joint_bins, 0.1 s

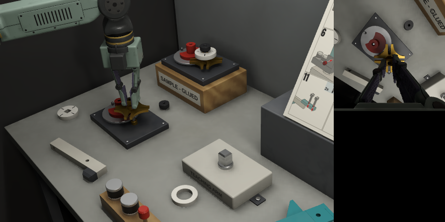R joints -61 102 84 104 77 93 -69, 712 68 93, 0 0 -100, 44 -90 0, 14. Torso joints 619. Base. Camera 12 -597 664, 66 52 -54, 57 -82 -10

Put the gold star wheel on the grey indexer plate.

128 128 128 128 128 128 128 0 128 128 128 128
